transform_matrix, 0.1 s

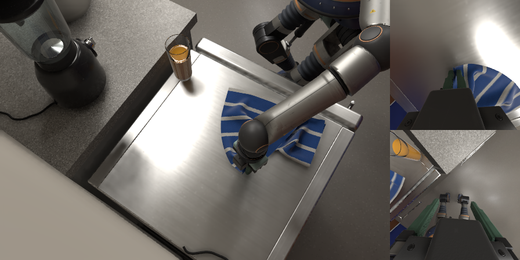R 410 15 256, 0 0 -100, 0 -100 0, 80. L 439 569 13, 3 -2 -100, 45 -89 3, 8. Camera 550 845 941, 0 -41 -91, -98 19 -9
right matrix: 1.000 0.000 0.000 0.410 0.000 -1.000 0.001 0.015 0.000 -0.001 -1.000 0.256; gripper: 0.080
left matrix: 0.894 0.447 0.027 0.439 0.448 -0.894 -0.020 0.569 0.015 0.030 -0.999 0.013; gripper: 0.008

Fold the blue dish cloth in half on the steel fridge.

right matrix: 1.000 0.000 0.000 0.410 0.000 -1.000 0.000 0.016 0.000 0.000 -1.000 0.256
left matrix: 0.894 0.448 0.016 0.437 0.448 -0.894 -0.015 0.571 0.008 0.021 -1.000 0.008; gripper: 0.000
